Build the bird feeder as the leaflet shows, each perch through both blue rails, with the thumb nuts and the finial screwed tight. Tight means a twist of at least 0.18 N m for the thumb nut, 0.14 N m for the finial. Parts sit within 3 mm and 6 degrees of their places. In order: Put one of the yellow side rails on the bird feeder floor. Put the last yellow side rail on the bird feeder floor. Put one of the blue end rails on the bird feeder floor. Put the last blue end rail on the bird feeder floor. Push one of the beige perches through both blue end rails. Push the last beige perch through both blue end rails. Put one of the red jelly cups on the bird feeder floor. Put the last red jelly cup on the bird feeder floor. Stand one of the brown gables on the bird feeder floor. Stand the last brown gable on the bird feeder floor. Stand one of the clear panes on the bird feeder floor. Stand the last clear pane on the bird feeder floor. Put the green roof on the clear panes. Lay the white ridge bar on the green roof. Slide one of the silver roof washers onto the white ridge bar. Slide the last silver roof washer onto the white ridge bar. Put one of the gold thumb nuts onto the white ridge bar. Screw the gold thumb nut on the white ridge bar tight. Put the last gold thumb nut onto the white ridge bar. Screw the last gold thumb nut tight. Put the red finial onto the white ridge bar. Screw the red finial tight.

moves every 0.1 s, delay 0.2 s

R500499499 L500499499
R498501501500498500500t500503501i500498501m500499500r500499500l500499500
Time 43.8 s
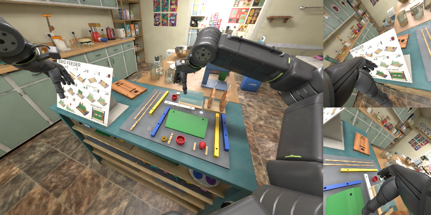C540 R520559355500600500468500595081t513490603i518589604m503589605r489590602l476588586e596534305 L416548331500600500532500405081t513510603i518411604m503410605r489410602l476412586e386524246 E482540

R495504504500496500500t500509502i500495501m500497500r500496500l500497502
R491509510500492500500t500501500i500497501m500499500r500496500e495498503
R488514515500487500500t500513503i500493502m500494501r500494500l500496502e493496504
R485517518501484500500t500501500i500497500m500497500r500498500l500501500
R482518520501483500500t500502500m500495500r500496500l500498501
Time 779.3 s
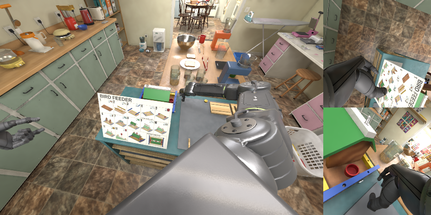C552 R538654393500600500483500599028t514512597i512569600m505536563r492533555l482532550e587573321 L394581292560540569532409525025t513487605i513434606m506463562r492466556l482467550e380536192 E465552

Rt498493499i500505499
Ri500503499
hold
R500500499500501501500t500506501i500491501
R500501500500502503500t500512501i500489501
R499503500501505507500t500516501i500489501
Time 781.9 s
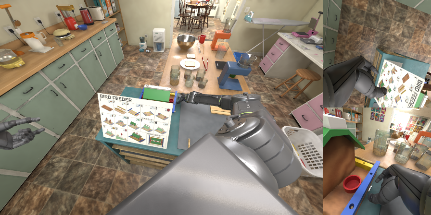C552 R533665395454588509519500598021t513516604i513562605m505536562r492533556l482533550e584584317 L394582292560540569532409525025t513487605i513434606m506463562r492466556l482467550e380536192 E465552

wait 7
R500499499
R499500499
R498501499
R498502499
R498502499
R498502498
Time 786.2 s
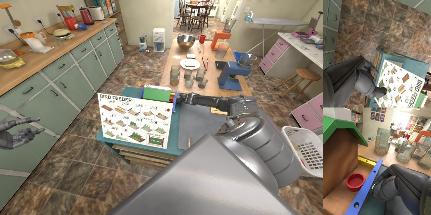C552 R531667395454588509519500598006t512526605i513553606m505536562r492533556l482533550e582587317 L394582292560540569532409525025t513487605i513434606m506463562r492466556l482467550e380536192 E465552

Rt501505499i501495499m500500497r500500497
Rt501504499m500500497l500500498
Ri500496499r500500498
Rm500500498r500501498l500501498
hold
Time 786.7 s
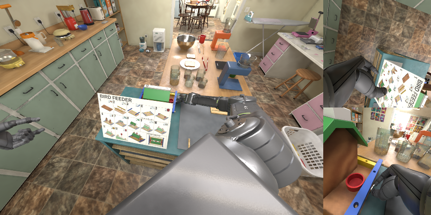C552 R531667395454588509519500598001t512529604i514550605m505536560r492533553l482533548e582587317 L394582292560540569532409525025t513487605i513434606m506463562r492466556l482467550e380536192 E465552

hold
R500499499
R501499499t501503499
R502499499
R504499498
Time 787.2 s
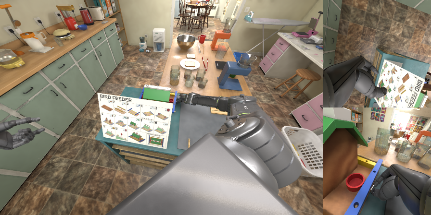C552 R531667395454588509519500598000t512530604i513549605m506537558r492534551l482534546e582587317 L394582292560540569532409525025t513487605i513434606m506463562r492466556l482467550e380536192 E465552

R504498498t501501500
R505498498
R504498498t500500501i500499501m500500505r500500504l500499504
R505498497
R505498497t500501501i500498501
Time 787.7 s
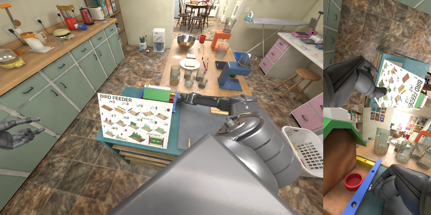C552 R533667395454588509519500598000t513533603i514547604m506536558r492534551l482534546e583586316 L394582292560540569532409525025t513487605i513434606m506463562r492466556l482467550e380536192 E465552

R505498498t500502501i500496500r500500501
R504498499t500503501i501496500
R502498499t500504500
Rt501505498i501494498m500500499l501500499
Rt501509497i501490497m500500497r500500497l501500498
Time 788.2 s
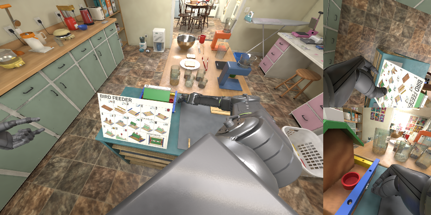C552 R535666395454588509519500598000t512533605i514544606m506536562r492534555l482533550e584585316 L394582292560540569532409525025t513487605i513434606m506463562r492466556l482467550e380536192 E465552

hold
Rt501509497m500500497l500500498
Rm500500497r500500498l500500498
Rr500500498
Rm500500497r500500498l501500498
Ri502491497r500500498l501501498
Rm500500498r500500498
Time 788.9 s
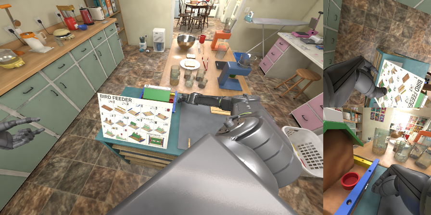C552 R535666395454588509519500598000t512535604i514543605m506537557r492534551l482533547e584585316 L394582292560540569532409525025t513487605i513434606m506463562r492466556l482467550e380536192 E465552

Rm500501498r500501498l500501499
Rl500501499
hold
Ri500492497r499501499l500501499
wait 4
Rt501506498i501495498m500500501r500500501l500499501
Rt501495500i500506501m500499504r500499503l500500502
R500499498t501483500i499519501m500500505l500499503
Rt500480500i498523501m500500505r500499506l501498505
Ri498522500m500500505
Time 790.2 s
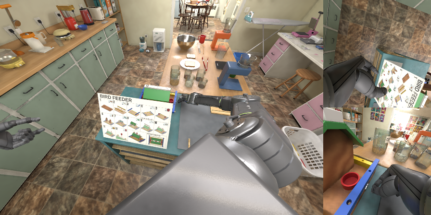C552 R535666395454588509519500598000t512532605i514543605m506537556r491535550l482535545e584585316 L394582292560540569532409525025t513487605i513434606m506463562r492466556l482467550e380536192 E465552

Ri499510499m500500502
Ri500503499m500499502l500500501
hold
hold
hold
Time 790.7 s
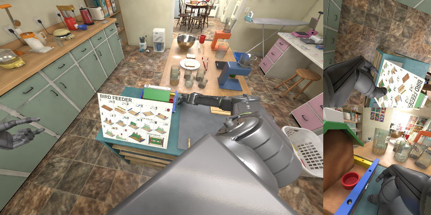C552 R535666394454588509519500598025t512513605i513565606m506536562r491534555l482533550e584585316 L394582292560540569532409525025t513487605i513434606m506463562r492466556l482467550e380536192 E465552

hold
R499500498
R497500497
R496501497
R497501497
R497501498
hold
R498500499
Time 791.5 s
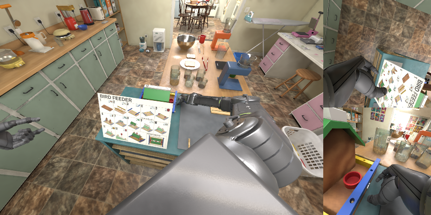C552 R534667394454589509519500598025t512513605i513565605m506536562r491534555l482533550e584586316 L394582292560540569532409525025t513487605i513434606m506463562r492466556l482467550e380536192 E465552

hold
R499499498
hold
hold
R499500499
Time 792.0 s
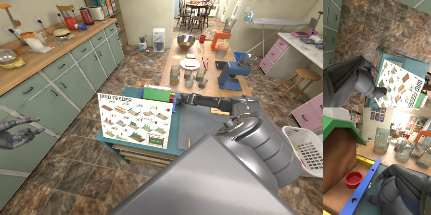C552 R533667394454588509519500598025t512513605i513565605m506536562r491534555l482533550e584586316 L394582292560540569532409525025t513487605i513434606m506463562r492466556l482467550e380536192 E465552

R498500499
R497500500
R497499500
R497499500
R497499500
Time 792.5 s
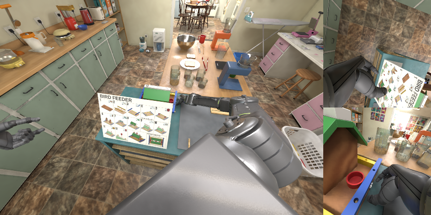C552 R532667394454588509519500598025t512513605i513565605m506536562r491534555l482533550e583587316 L394582292560540569532409525025t513487605i513434606m506463562r492466556l482467550e380536192 E465552

R497500500
R497500499
R497499499t501500500
R496499499
R495499499
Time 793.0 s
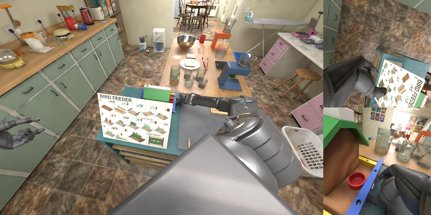C552 R531667394454589509519500598025t512513605i512566605m506536562r491534555l482533550e582587316 L394582292560540569532409525025t513487605i513434606m506463562r492466556l482467550e380536192 E465552

R494499499
R494499499
R495499499t503500500
R495499500i501500500
R494499500
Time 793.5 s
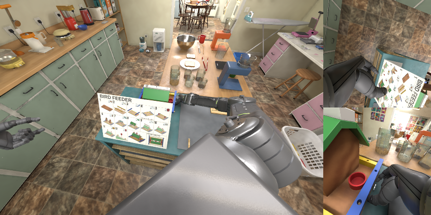C552 R529667394455589509520500598025t511513605i512566605m506536562r491534555l482533550e582588316 L394582292560540569532409525025t513487605i513434606m506463562r492466556l482467550e380536192 E465552

R494499500
R494499500
R495499500t504500500
R495499500
R496499499i501499500
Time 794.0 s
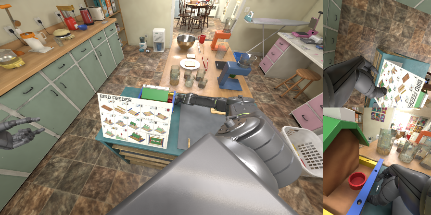C552 R527667395454589509519500598025t511513604i512566605m506536562r491534555l482533550e581588317 L394582292560540569532409525025t513487605i513434606m506463562r492466556l482467550e379536192 E465552

hold
R497499499t504500500
hold
hold
hold
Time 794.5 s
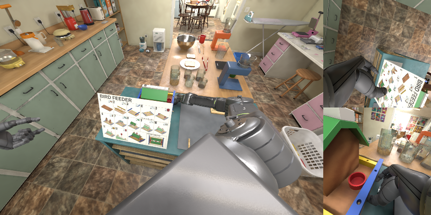C552 R526667395454589509519500598026t512513604i513566605m506536562r491534555l482533550e580589317 L394582292560540569532409525025t513487605i513434606m506463562r492466556l482467550e380536192 E465552

Rt504500500
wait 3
R499499498t501501500i499498500
R500499498t501505500i500495500m500500499
R501500498t501508499i501492499m500500497r500500497l500500498
R503500498t501509499i501493499
R504500498t501508499i501494499m500500497l501500498
R505499498t500503500i500498500m500500497r500500498l501500498
R505499498t500496501i499505501m500500503r500500502l500500502
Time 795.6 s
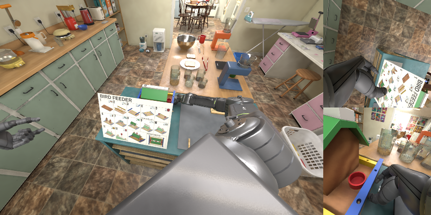C552 R527667395454588509519500598016t513519604i514558605m506536560r491534553l482533548e580589317 L394582292560540569532409525025t513487605i513434606m506463562r492466556l482467550e380536192 E465552

R505499498r500499502
R505499498
R505499498r500500502
R504499498
hold
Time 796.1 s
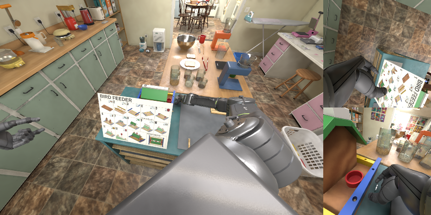C552 R529667394454589509519500598018t513518604i513562605m506536562r491533554l482533550e582588316 L394582292560540569532409525025t513487605i513434606m506463562r492466556l482467550e380536192 E465552

hold
R501499499
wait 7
R500499499
R499499500
hold
hold
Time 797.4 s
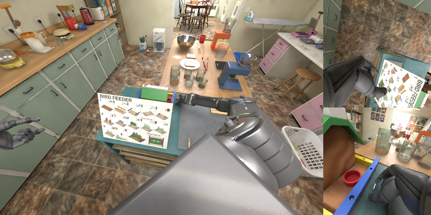C552 R530667394454588509519500598019t513517604i513562605m506536562r491534555l482533550e582588316 L394582292560540569532409525025t513487605i513434606m506463562r492466556l482467550e380536192 E465552

hold
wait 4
Rt500505500i500495500
hold
Rt500505500i500495500
Rt500504500i500495500
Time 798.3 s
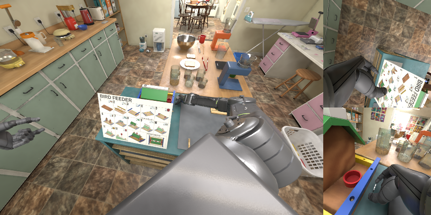C552 R530667394454588509519500598016t513519604i513560605m506536562r491534555l482533550e582588316 L394582292560540569532409525025t513487605i513434606m506463562r492466556l482467550e380536192 E465552

Rt500504500i500495500
Ri500495500
Rt499504500i500494500
Rt499501499i500497499
Rt500506498i501494498m500500498r500500498l500500499
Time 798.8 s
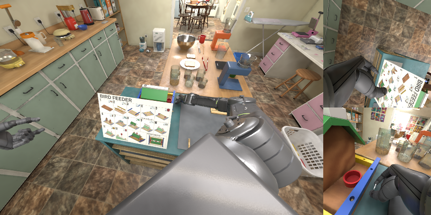C552 R530667394454588509519500598008t513524605i513554606m506536562r491534555l482533550e582588316 L394582292560540569532409525025t513487605i513434606m506463562r492466556l482467550e380536192 E465552

Rt501506498m500500497l500500498
Rt501508498i501494498r500500497
Rt501507499m500500497l501500498
Ri500496499m500500497r500500498l501500498
Rt500501500r500500498
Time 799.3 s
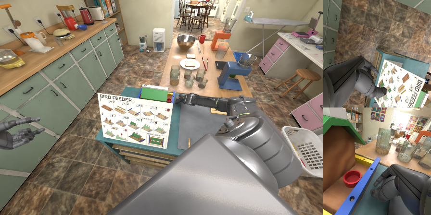C552 R530667394454588509519500598000t513530603i514548604m506536559r491534553l482533548e582588316 L394582292560540569532409525025t513487605i513434606m506463562r492466556l482467550e380536192 E465552

Rt499499502i499501502m499500504r500500503l500500503
Rt499500502
Rt499501501i500499501
Rt500505500i501495500
Rt500506500
Rt500504499i500497499
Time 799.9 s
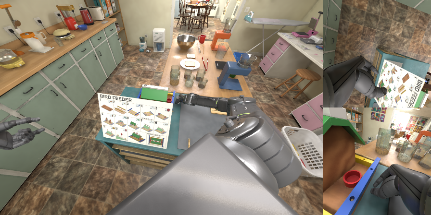C552 R530667394454588509519500598000t513531605i513547606m505536562r491534555l482533550e582588316 L394582292560540569532409525025t513487605i513434606m506463562r492466556l482467550e380536192 E465552

R500498499t501508497i501493497m501500498r500500498l500500498
R500496499t501508497i501492497m501500497
R500493499r500500497l500500498
R501491499m500500497l500500498
R501491499500498498500t501505499i501495499m500500499
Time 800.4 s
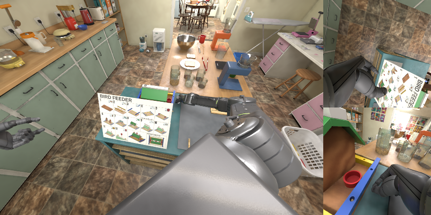C552 R530667394454589509519500598000t513535604i514544605m505536560r491534554l482533549e582588316 L394582292560540569532409525025t513487605i513434606m506463562r492466556l482467550e380536192 E465552

R503492499500496493500t500494501i499506501m500500501r500500501l500500501
R503494499500493488500t500482501i499519501m500500504r500500502e498487510
R503495499499492486500t500480500i499521500
R503495499499492485500t500483499i499518499r500500502l500500502
R504495499499492486500i500509498
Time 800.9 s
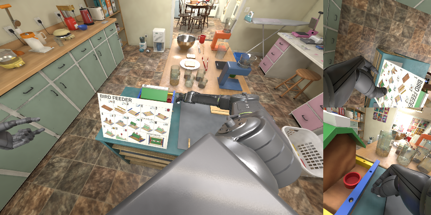C552 R530664394460591507515499599000t513530605i513548607m506536560r492534553l482533548e583584318 L394582292560540569532409525025t513487605i513434606m506463562r492466556l482467550e380536192 E465552

R504496499499492486500
R504496499499492485500
R504496499499492485500
R504496499499492485500
R503496499499492487500
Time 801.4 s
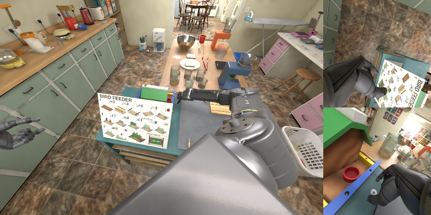C552 R533662394481598502503498600025t513513604i513566605m506536562r492534555l482533550e582580321 L394582292560540569532409525025t513487605i513434606m506463562r492466556l482467550e380536192 E465552

R503497499499494490500
R502498499500496493500
hold
hold
hold
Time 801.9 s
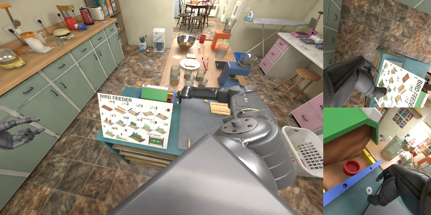C552 R535661394499600500492500600025t513513604i513566605m506536562r492534555l482533550e581579322 L394582292560540569532409525025t513487605i513434606m506463562r492466556l482467550e380536192 E465552

hold
Rt500497501i499503501
Rt500490501i499511501
Rt500482500i500518500
Rt500480498i500518498
Rt500485498i501513498
hold
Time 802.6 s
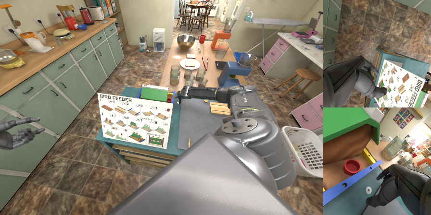C552 R535661394500600500491500600039t512504605i512576606m506536562r492534555l482533550e580579322 L394582292560540569532409525025t513487605i513434606m506463562r492466556l482467550e380536192 E465552

hold
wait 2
Rt500505501i499494501
Rt500509500i499489495
Rt500512495i500488491
Rt500513489i500491489
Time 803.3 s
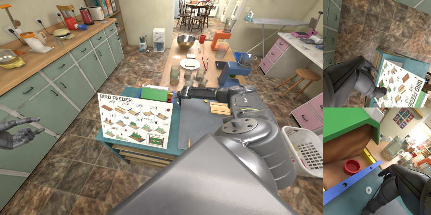C552 R535661394500600500491500600058t512490603i513586605m506536562r492534555l482533550e580579322 L394582292560540569532409525025t513487605i513434606m506463562r492466556l482467550e380536192 E465552

Rt500512487i501492489
Rt501511491i501490494
Rt501511495i501490496
Rt500501500i500499499
Rt500502499i500498500
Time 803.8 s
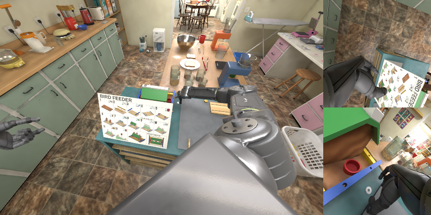C552 R535661394500600500491500600029t513510592i513567592m506536562r492534555l482533550e580579322 L394582292560540569532409525025t513487605i513434606m506463562r492466556l482467550e380536192 E465552

Rt500503499i500498500
Rt500504499
hold
Ri500498499
Rt500499500i500499500
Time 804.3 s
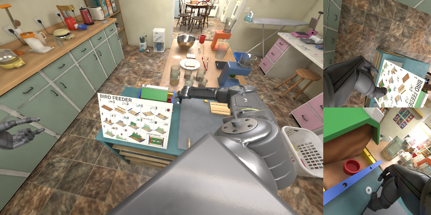C552 R535661394500600500491500600019t513517590i514561591m506536562r492534555l482533550e580579322 L394582292560540569532409525025t513487605i513434606m506463562r492466556l482467550e380536192 E465552

Ri500499500
Rt500502500i500497500m500500498r500500498l500500498
Rt501501500i500501500m500500501r500500501l501500500
Rr500500501l500500501
Rl500500501
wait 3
R501501498
R501504498
R500508498
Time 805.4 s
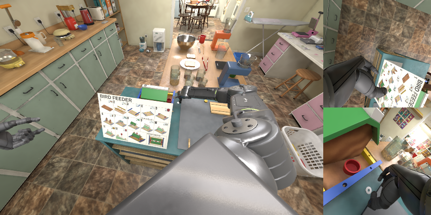C552 R535661394500600500491500600018t514518590i514561591m506536563r492534556l482533550e580579322 L394582292560540569532409525025t513487605i513434606m506463562r492466556l482467550e380536192 E465552

R500510498
R500511499
R501511499
R501512499
R501511499
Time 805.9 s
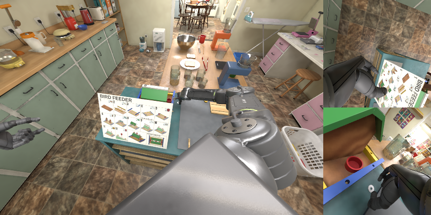C552 R535665394500600500491500600018t514518590i514561591m506536563r492534556l482533550e579581322 L394582292560540569532409525025t513487605i513434606m506463562r492466556l482467550e380536192 E465552

R500509499
R500507499
R500506499
R500505499
R501503499
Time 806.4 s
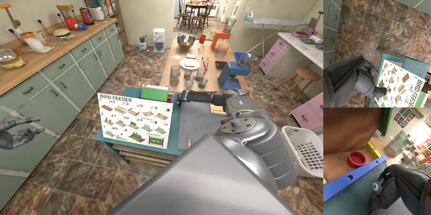C552 R535670394500600500491500600018t514518590i514561591m506536563r492534556l482533550e577584322 L394582292560540569532409525025t513487605i513434606m506463562r492466556l482467550e380536192 E465552

hold
Ri500500501
hold
Rt499500500
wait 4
Rt501505500i500496501
hold
hold
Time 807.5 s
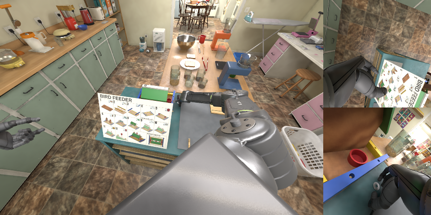C552 R535671394500600501491499600018t513518590i514561591m506536563r492534556l482533550e576585322 L394582292560540569532409525025t513487605i513434606m506463562r492466556l482467550e380536192 E465552

Ri500495500
Rt500501500
Rt500501500i500496500
R500499498t500502500i500496501
R500497499t500503500i500496501
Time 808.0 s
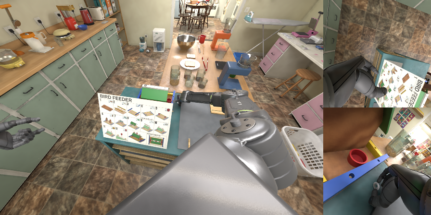C552 R535671394500600501491500600010t514523590i515555591m506536563r492534556l482533550e576585322 L394582292560540569532409525025t513487605i513434606m506463562r492466556l482467550e380536192 E465552

R500494499t500503501i500496501
R500491499t500500499i500499499m500500499
R500489499t501503498i501497497m500500498r500500498l500500498
R500488499i501497497m500500497
R500488499t501505498i501496498r500500497l501500498
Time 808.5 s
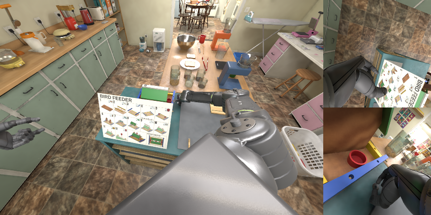C552 R535670394500600500491500600007t514524591i515552592m506536563r492534556l482533550e577584322 L394582292560540569532409525025t513487605i513434606m506463562r492466556l482467550e380536192 E465552

R500488499m500500497l501500498
R501488499m500500497r500500498
R500488500t500504498r500500498l500500498
R500488500m500500497r500500498l500500498
R500489500
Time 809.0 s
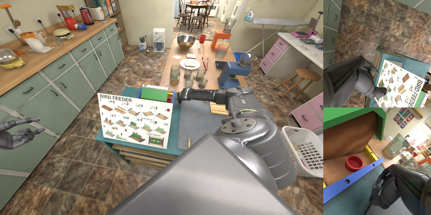C552 R535665394500600500491500600007t515524590i515552591m506537558r492534553l483533547e579581322 L394582292560540569532409525025t513487605i513434606m506463562r492466556l482467550e380536192 E465552

R500491499m500500498r500501498l500501499
hold
Rm500501499l500501499
hold
Rm500501499r500501499l500501499
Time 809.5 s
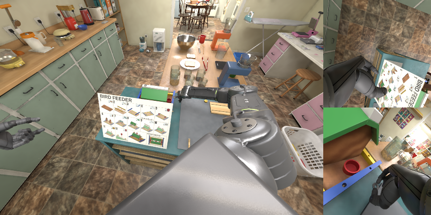C552 R535661394500600500491500600007t515525590i515552591m506537555r492534550l482534545e581579322 L394582292560540569532409525025t513487605i513434606m506463562r492466556l482467550e380536192 E465552

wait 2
R500498499
R500497499
R500494499
R500491498
R500487498
R499484498
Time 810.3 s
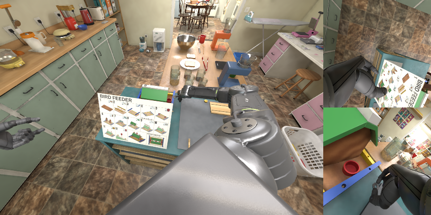C552 R535660394500600500491500600008t515525590i515552591m506538554r492535549l482535544e581578322 L394582292560540569532409525025t513487605i513434606m506463562r492466556l482467550e380536192 E465552

R497481499
R496480499
R495478499
R494477499
R494476499
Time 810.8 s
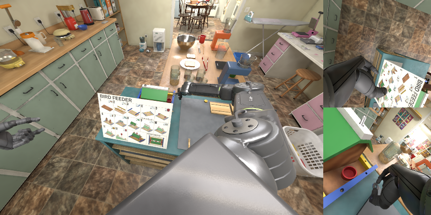C552 R534652394500600500492500600008t515525590i515552591m506538554r492535549l482535544e583575322 L394582292560540569532409525025t513487605i513434606m506463562r492466556l482467550e380536192 E465552

R493475498
R491473497t500503499i500497499m500500501
R489471498t500502499r500500501l500499501e500489504
R488470499m500499502
R486471500l500499502
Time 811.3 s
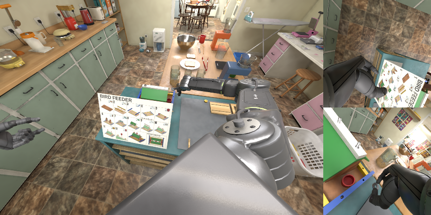C552 R530641394500600500492500600008t515525590i515552591m506538554r492535549l482535544e585571322 L394582292560540569532409525025t513487605i513434606m506463562r492466556l482467550e380536192 E465552

R484473501m500499502r500500501
R482475501
R481480502
R480485501
R478489502
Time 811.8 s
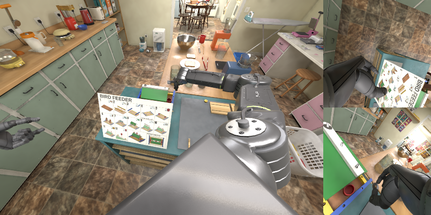C552 R523629395500600500492500600007t515525590i515552592m506536557r492535550l482534546e584568324 L394581292560540569532409525025t513487605i513434606m506463562r492466556l482467550e380536192 E465552

R476491502
R477494502
R478496501
R481499501
R484501501
